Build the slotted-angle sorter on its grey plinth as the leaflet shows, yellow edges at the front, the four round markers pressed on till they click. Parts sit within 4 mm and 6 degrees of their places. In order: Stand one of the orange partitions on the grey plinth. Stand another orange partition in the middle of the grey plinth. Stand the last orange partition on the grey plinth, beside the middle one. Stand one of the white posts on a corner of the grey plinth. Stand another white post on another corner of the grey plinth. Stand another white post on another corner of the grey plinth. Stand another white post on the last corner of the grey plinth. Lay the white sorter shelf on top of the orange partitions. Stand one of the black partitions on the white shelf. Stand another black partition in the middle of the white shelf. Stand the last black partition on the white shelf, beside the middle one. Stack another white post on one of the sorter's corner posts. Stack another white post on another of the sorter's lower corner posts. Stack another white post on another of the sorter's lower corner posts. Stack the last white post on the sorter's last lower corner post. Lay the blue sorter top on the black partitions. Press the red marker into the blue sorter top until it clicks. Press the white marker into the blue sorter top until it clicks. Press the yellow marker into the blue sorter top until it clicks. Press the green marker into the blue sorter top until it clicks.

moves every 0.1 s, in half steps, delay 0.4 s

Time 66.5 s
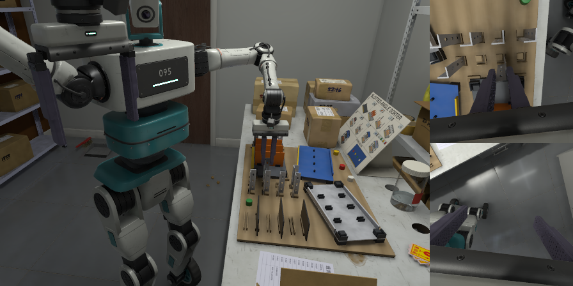C526 R450551370500600500437500423128e379501388 L551642503501600499400501499021e548550574

L482490532502422501500
L483492530502422501500
L483494530499424502500
L484498526499434502500
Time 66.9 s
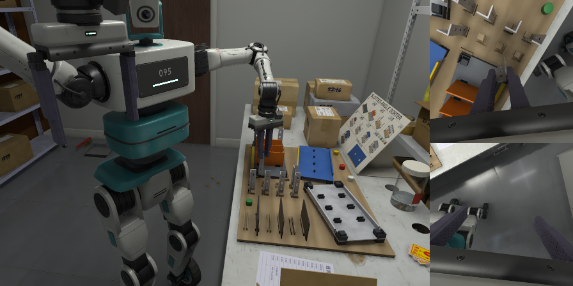C526 R450551370500600500437500423128e379501388 L548638508501600499411500455021e542551582

L488502521502446501500
L491508514502464501500
L495512509500478500500
L496508505500490500500
